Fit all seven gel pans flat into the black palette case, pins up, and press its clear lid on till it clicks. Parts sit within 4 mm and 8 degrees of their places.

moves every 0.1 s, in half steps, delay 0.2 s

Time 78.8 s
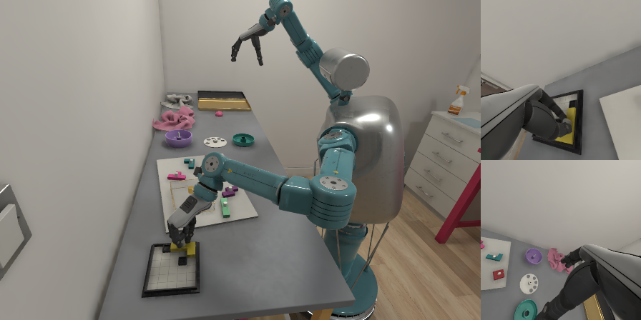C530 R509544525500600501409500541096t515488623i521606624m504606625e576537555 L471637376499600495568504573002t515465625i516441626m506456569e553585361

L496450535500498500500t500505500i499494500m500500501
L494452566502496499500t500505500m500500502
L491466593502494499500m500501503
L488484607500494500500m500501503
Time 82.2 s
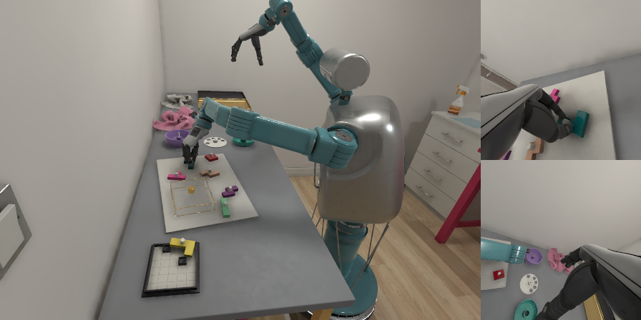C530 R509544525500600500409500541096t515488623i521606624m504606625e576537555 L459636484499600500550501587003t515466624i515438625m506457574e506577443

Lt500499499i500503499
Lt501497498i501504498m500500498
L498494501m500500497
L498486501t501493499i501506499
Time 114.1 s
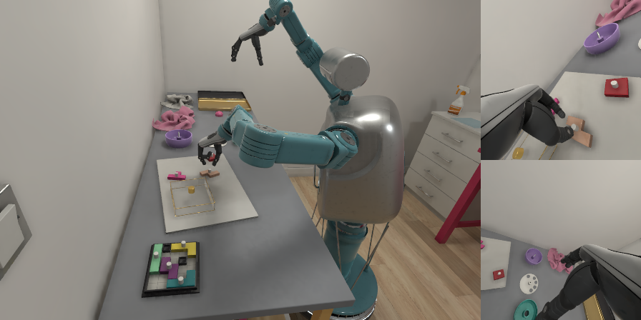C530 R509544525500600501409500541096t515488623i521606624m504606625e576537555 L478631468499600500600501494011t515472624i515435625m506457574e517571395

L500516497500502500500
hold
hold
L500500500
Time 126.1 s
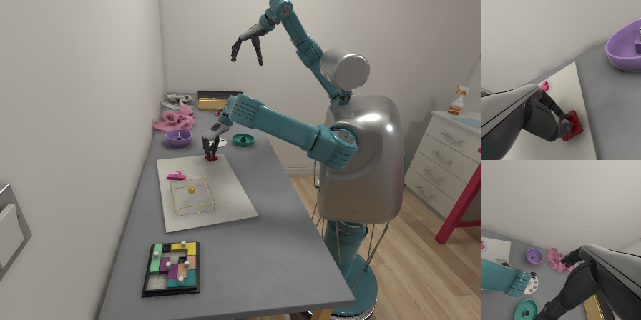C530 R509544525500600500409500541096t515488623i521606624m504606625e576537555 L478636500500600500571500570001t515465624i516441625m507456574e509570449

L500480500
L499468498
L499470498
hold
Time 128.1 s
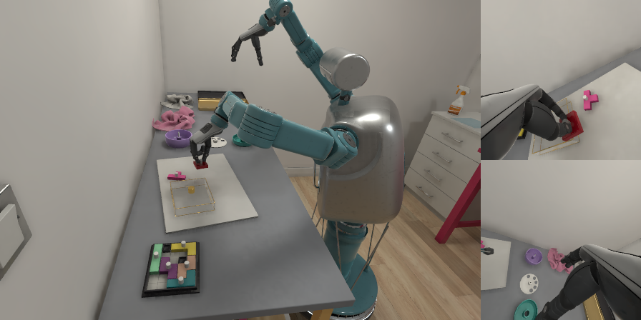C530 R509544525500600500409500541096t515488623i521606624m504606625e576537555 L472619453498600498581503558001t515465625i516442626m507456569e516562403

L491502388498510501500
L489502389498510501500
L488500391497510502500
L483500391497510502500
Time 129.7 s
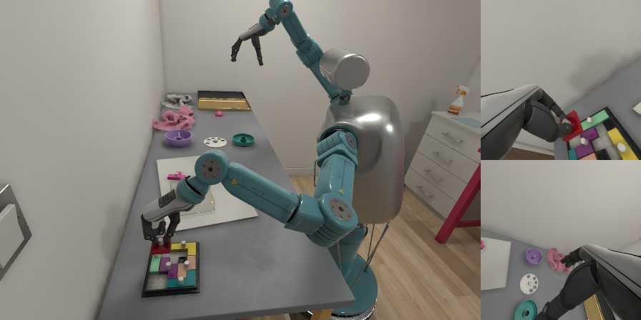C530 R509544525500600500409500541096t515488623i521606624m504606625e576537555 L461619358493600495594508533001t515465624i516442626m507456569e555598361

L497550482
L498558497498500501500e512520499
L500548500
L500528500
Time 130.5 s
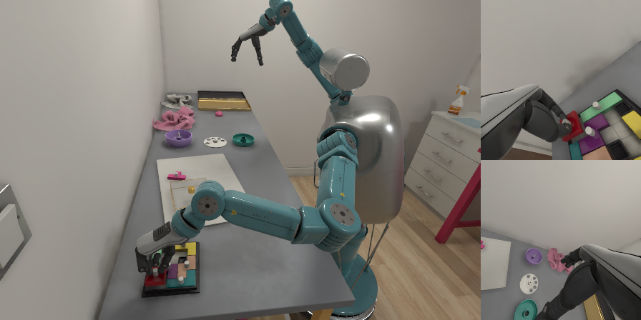C530 R509544525500600501409500541096t515488623i521606624m504606625e576537555 L460632350493600494594509532001t515465624i516442626m507456569e558601360

L502502499500502503500
L503506498498502504500
L503508498
L501510502
L502508503
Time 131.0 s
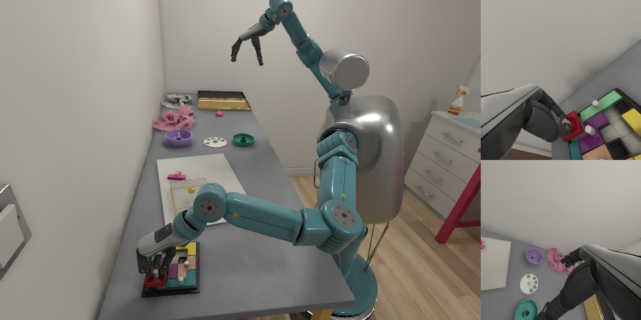C530 R509544525500600501409500541096t515488623i521606624m504606625e576537555 L461633350491599493594511531001t515465624i516442626m507456569e559602360

L505506506
L502506503502500499500
L500508500503500498500
L498508497506500495500
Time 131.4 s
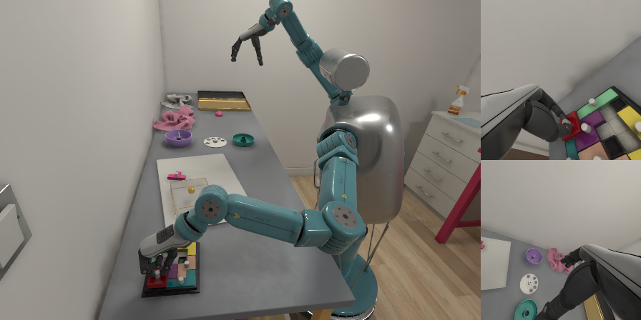C530 R509544525500600501409500541096t515488623i521606624m504606625e576537555 L461635351491599493594511531001t515465624i516442626m507456569e560602360

L496508495506500495500
L498508497505500496500
L499506498503500498500
hold
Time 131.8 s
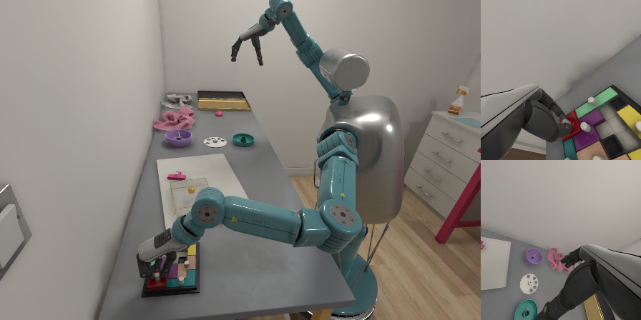C530 R509544525500600501409500541096t515488623i521606624m504606625e576537555 L461637350494600497595507532001t515465624i516442626m507456569e559601360

L500502500502500499500
hold
hold
L500498500t501497500i500504499
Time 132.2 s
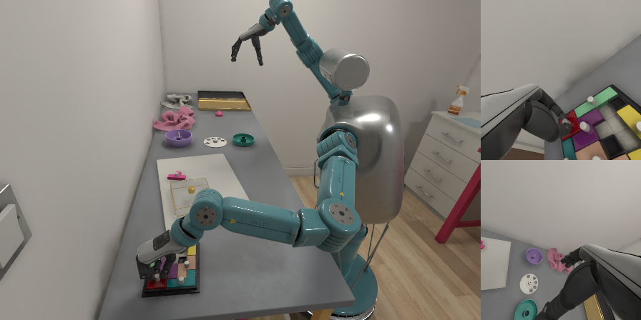C530 R509544525500600500409500541096t515488623i521606624m504606625e576537555 L461637350495600499595505532001t515465624i516442626m507456569e558601360

Lt500499500i500501500
L500498500t500501500i500499500
L500496500i500498500
L500494500t500502500i500498500
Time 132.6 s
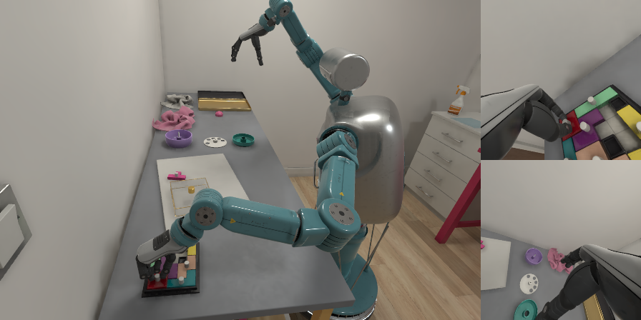C530 R509544525500600500409500541096t515488623i521606624m504606625e576537555 L461637350495600499595505532002t516465624i516441626m507456569e558601360

L500490500t500502500i500497500
L500476503500502500500t500506500i500494500m500500501
L499462513500506500500t500504500m500500502
L496462545500518500500t500503500i499496499m500501504
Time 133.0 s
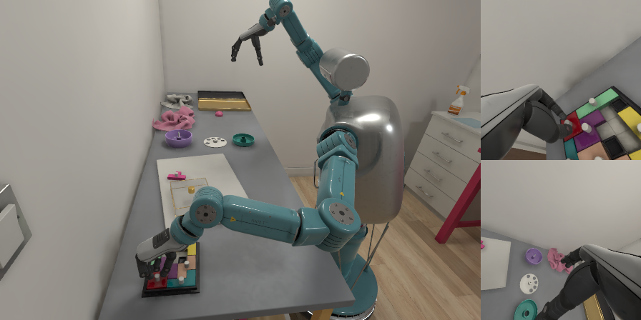C530 R509544525500600501409500541096t515488623i521606624m504606625e576537555 L461635350495600499595505532005t515468624i516439626m507456569e558601360

L491472580499532498500
L488484610499550498500i499500500m499500503
L486492624500562497500
L488496630502568499500
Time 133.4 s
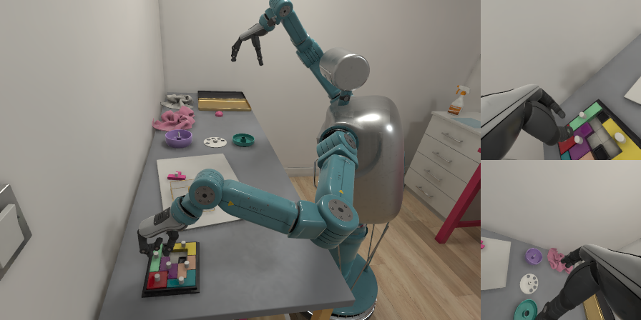C530 R509544525500600501409500541096t515488623i521606624m504606625e576537555 L460628362495600499599505514010t515471624i515434625m507457572e556599361

L489498631502568499500m500500501
L489500631500568497500
L488502630500570497500
L488504630502570499500
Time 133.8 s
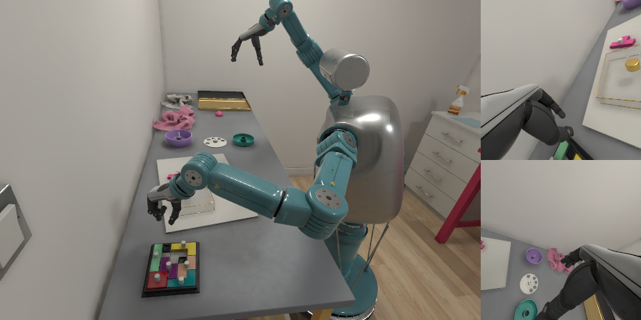C530 R509544525500600501409500541096t515488623i521606624m504606625e576537555 L457627390496600501594504466011t515471624i515434626m506456574e550594362

L486504631502568499500e428454547
L484500632499568498500e421450562
L485496629499568498500e419454578
L485500627500566500500
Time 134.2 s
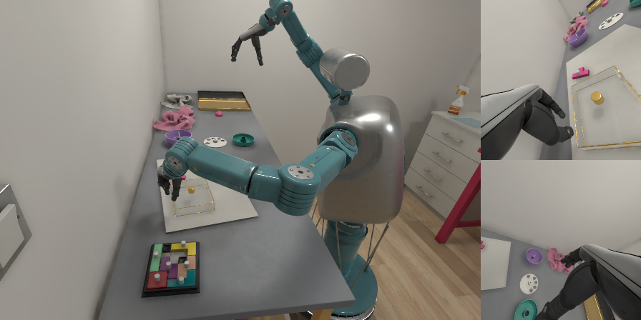C530 R509544525500600501409500541096t515488623i521606624m504606625e576537555 L454628418499600501565502424011t515471624i515434626m506456574e536585370

L487502623500564500500
L492506612500556500500
L493510599500544500500
L493524569500526500500
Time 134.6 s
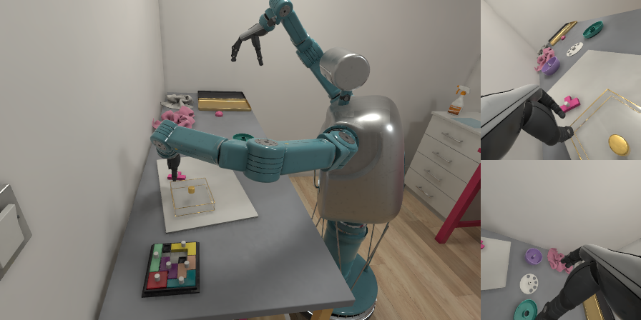C530 R509544525500600501409500541096t515488623i521606624m504606625e576537555 L451628445500600501522501402011t515471624i515434626m506456574e519578389

L495534541500512500500
L497534517e492510516
L499530506e496506505
hold
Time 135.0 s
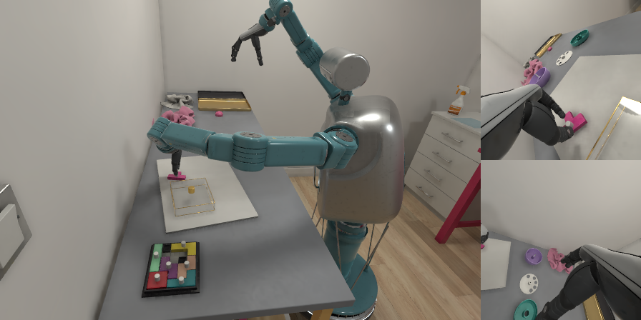C530 R509544525500600501409500541096t515488623i521606624m504606625e576537555 L450633458501600501504501400011t515471624i515434626m506456574e511580403

L500506500
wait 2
Lt500498500i500505499
Lt500495500i501507500
L500500500500502500500
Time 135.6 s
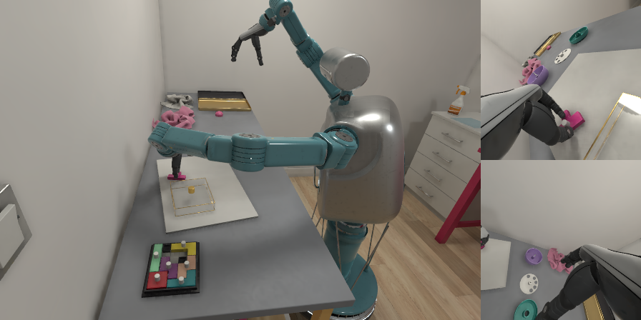C530 R509544525500600500409500541096t515488623i521606624m504606625e576537555 L449636459500600501504501400011t515471624i515434626m506456574e510581404

Lt500496500i501505500
Lt500496500i501506500
Lt500496500i501506500
Lt500499500i500503499
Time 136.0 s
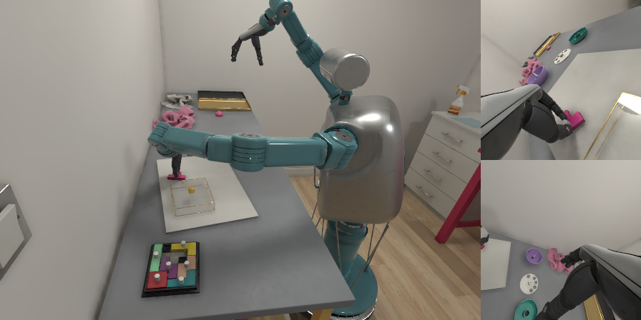C530 R509544525500600501409500541096t515488623i521606624m504606625e576537555 L449636459500600501504501400003t515467624i516441626m506456574e510581404

L500494500t500497499i500504498m500500498
L500486500m500500497
L500474500t501492498i501506498
L499468498m500500497
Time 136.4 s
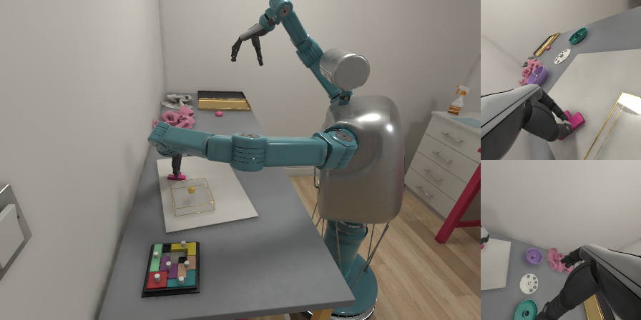C530 R509544525500600501409500541096t515488623i521606624m504606625e576537555 L449636459500600501504501400002t515467625i516443626m506456574e510581404

L499476498
hold
Lt500495499i501507499m500500498
hold
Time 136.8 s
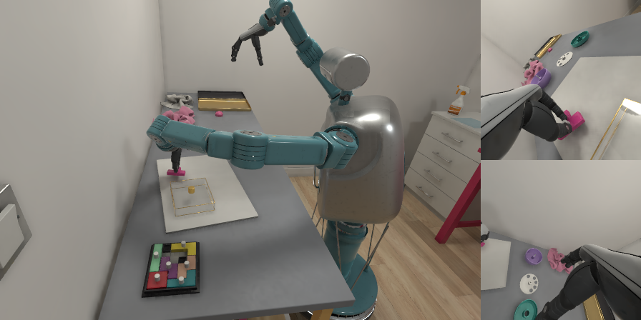C530 R509544525500600501409500541096t515488623i521606624m504606625e576537555 L449631458500600501504501400001t515465624i516443626m506456570e511579404

L500496497500496500500
L504480485500484500500
L508464470498470501500
L511466450498452501500e542474428
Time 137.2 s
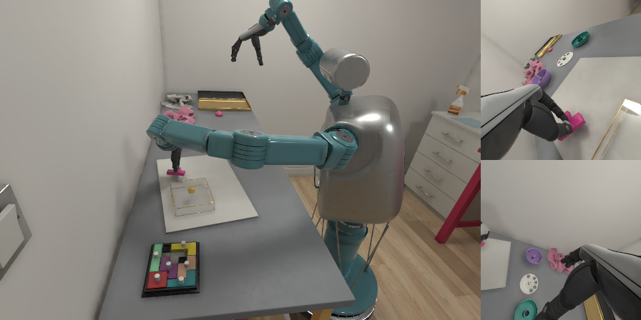C530 R509544525500600500409500541096t515488623i521606624m504606625e576537555 L449630458500600501505501400001t515466625i516444627m506456568e511579404

L513478439498440501500e550480419
L512490437500434500500e555494426
L511496440500434500500e551508434
L509498441500434500500e546514444
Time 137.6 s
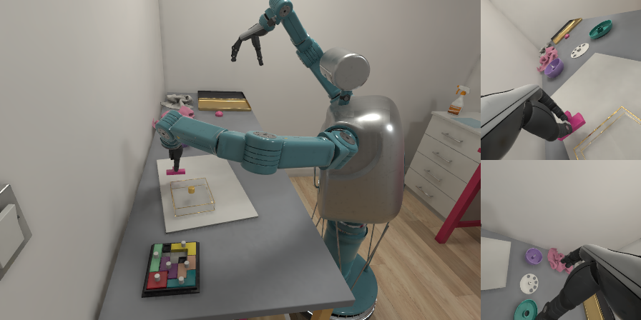C530 R509544525500600500409500541096t515488623i521606624m504606625e576537555 L451624449499600499537499407001t515466625i516444627m506456568e519574390

L508500443498432501500e538522453
L509498441497432500500
L510500439497432500500
L510500439499432498500
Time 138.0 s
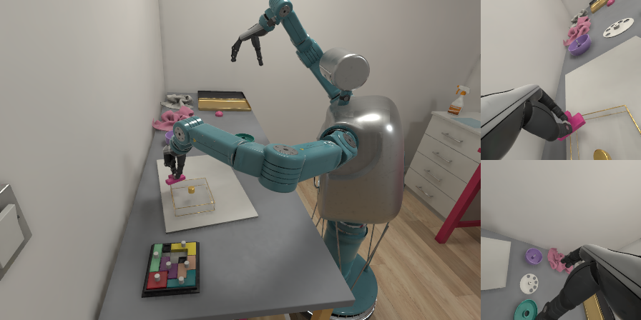C530 R509544525500600500409500541096t515488623i521606624m504606625e576537555 L454623436499600499576500436001t515466625i516444627m506456568e529577377

L510500439499432498500
L510500439497432500500
L510500439497432500500
L510500439499432498500
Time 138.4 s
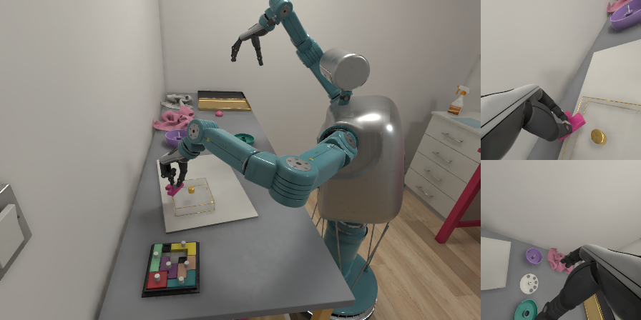C530 R509544525500600500409500541096t515488623i521606624m504606625e576537555 L456623423501600498598498481001t515466625i516444627m506456568e535581372

L510500439498432497500
L510498439498434497500
L508498440498434497500
L510500439498432497500
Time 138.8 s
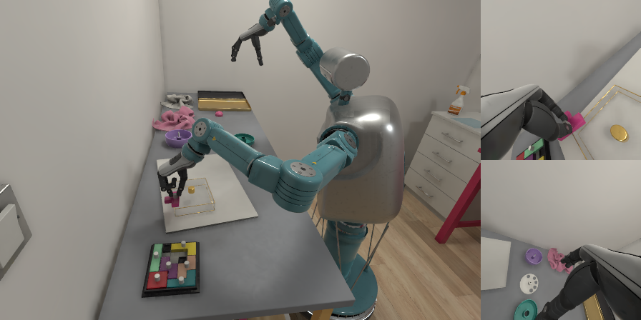C530 R509544525500600500409500541096t515488623i521606624m504606625e576537555 L459623409503600498595498531001t515466625i516444627m506456568e537582370

L512500437498432497500
L513500439499432498500
L511500440499434498500
L514500441500434497500t502494499
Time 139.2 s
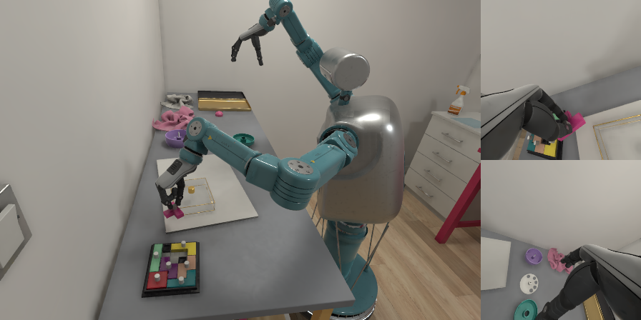C530 R509544525500600500409500541096t515488623i521606624m504606625e576537555 L461623396505600499569497573001t515466625i516444627m506456568e535582372

L514502441500432497500e488490514
L513506439499432496500e487488517
L512510437499436498500e486492515
L509524441499446498500
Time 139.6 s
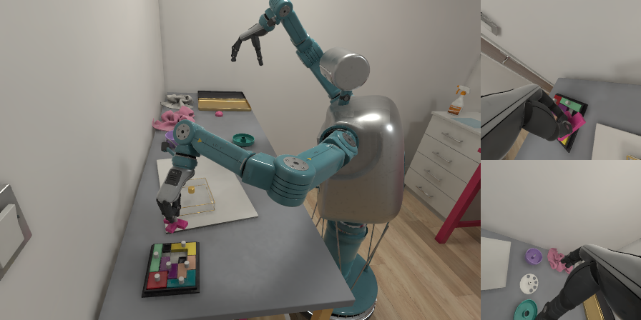C530 R509544525500600501409500541096t515488623i521606624m504606625e576537555 L464623383506600503525496597001t516466625i516444627m506456568e533581373

L507534451499458498500
L505536472499478498500
L503532490500494500500
L502520499
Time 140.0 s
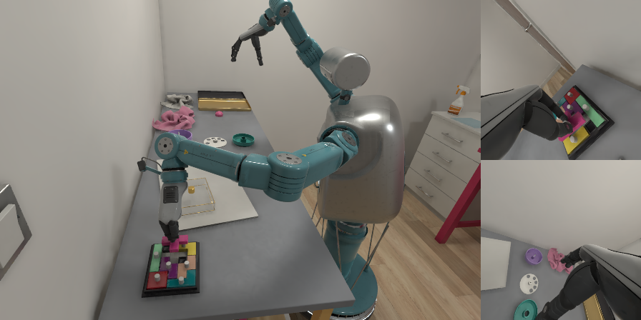C530 R509544525500600500409500541096t515488623i521606624m504606625e576537555 L466628371506600506484496599001t516466625i516444627m506456568e530580376

hold
hold
hold
L500502500497502500500
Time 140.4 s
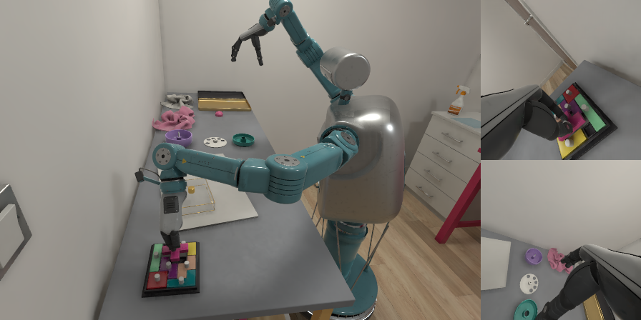C530 R509544525500600500409500541096t515488623i521606624m504606625e576537555 L467632370506600506481496598001t516466625i516444627m506456568e530582376

L499504498496504498500
L497506500
L497508500t500494498
L496508498
L494506499498500501500
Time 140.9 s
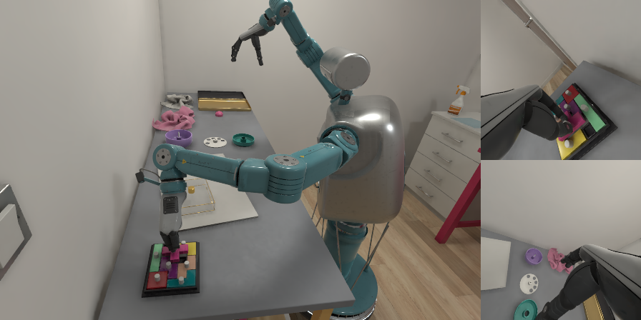C530 R509544525500600501409500541096t515488623i521606624m504606625e576537555 L467633369507600504483497599001t516466625i516444627m506456568e530582376

L497506500497500502500
L501506502495500504500
L504508502495500506500
L505508504493500507500
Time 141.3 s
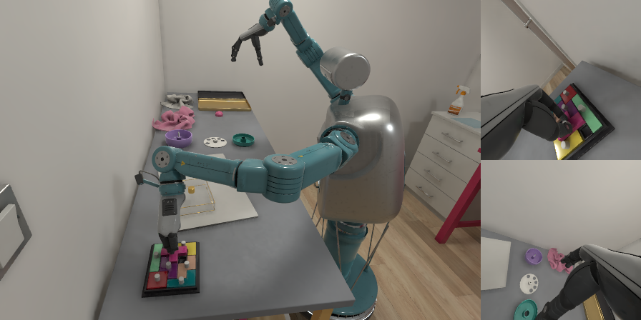C530 R509544525500600501409500541096t515488623i521606624m504606625e576537555 L466635369506600503483499599001t516466625i516444627m506456568e529582376

L504510502492500506500
L502510503494500505500
hold
L500502500
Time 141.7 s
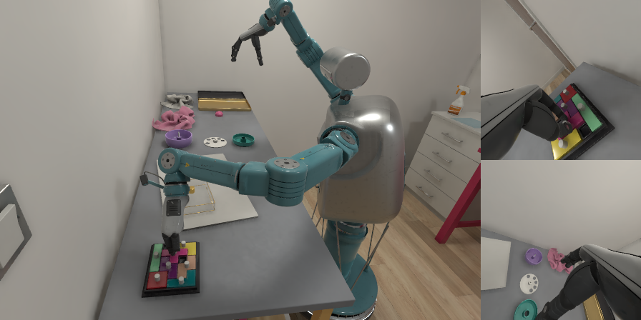C530 R509544525500600500409500541096t515488623i521606624m504606625e576537555 L466636370502600497483503599001t516466625i516444627m506456568e531583375

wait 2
Lt500497499i500503499
L500500500t500501500i500501500
L500498500i500499500
Lt500502500i500498500
L500496500t500502500i500498500
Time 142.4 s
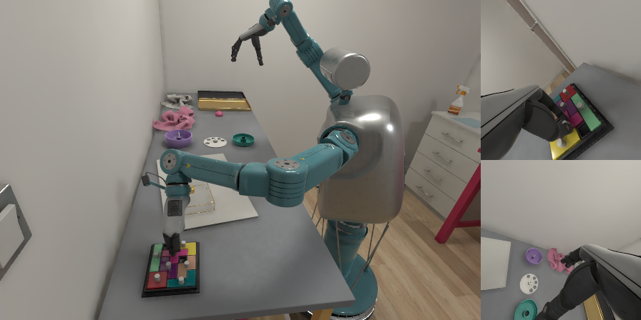C530 R509544525500600500409500541096t515488623i521606624m504606625e576537555 L466637370501600496483504598002t516466625i516443627m506456568e531583375

L500490500t500503500i500497500
L498476501500502500500t500507499i499490499m500500502
L499460506500504500500t500511500i499487499
L500448527500514500500t500509500m500500502
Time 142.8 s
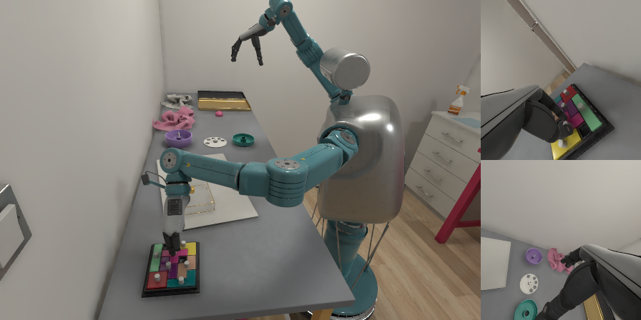C530 R509544525500600500409500541096t515488623i521606624m504606625e576537555 L466636370501600496483504599005t515469625i516441627m506456568e531583375

L503446552500526500500t500504500m500500502
Re502500499 L505460575500534500500m500500502e503484500
L504478588502536499500m500500502
L503492594502536499500m500500502
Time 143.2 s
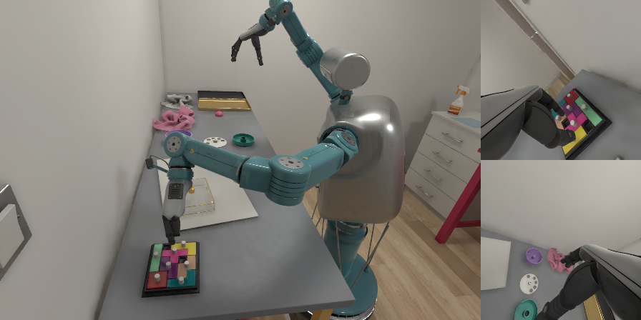C530 R509544525500600501409500541096t515488623i521606624m504606625e576537555 L466626375500600496494504600021t515478625i515429626m506456571e532581374

L503498594503536500500m500500502
L505500593504538499500m500500502
L506502590503538498500
L506502590502536499500e482480526
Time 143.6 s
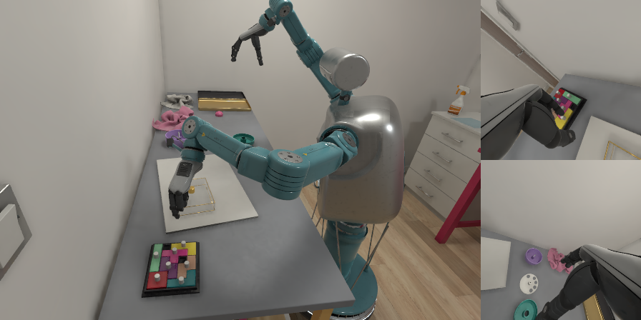C530 R509544525500600501409500541096t515488623i521606624m504606625e577537555 L467623395499600497521503598020t515478624i515428626m506456573e530579376

L503504589502536499500
L500504589504534499500
L501510583503532498500
L500522564502522499500
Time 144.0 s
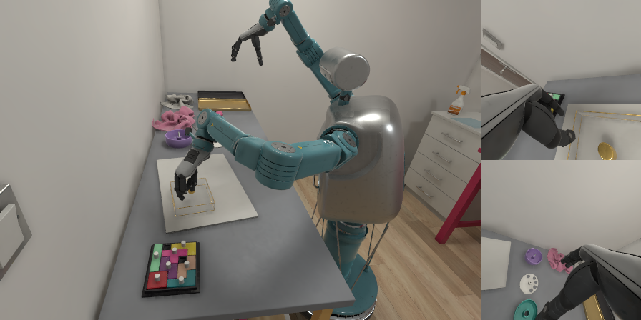C530 R509544525500600501409500541096t515488623i521606624m504606625e577537555 L468623414499600498547502588020t515478624i515428626m506456574e526575381

L499534540503510500500
L499534516
L498528504500502500500
L500516500
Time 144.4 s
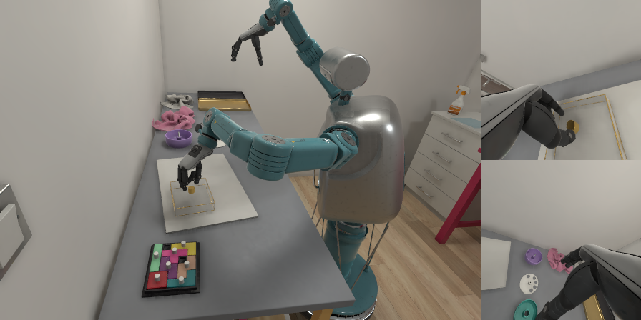C530 R509544525500600501409500541096t515488623i521606624m504606625e577537555 L468628429500600500561501579020t515478624i515428626m506456574e521575387

hold
hold
hold
L500500497t500495500i500506500
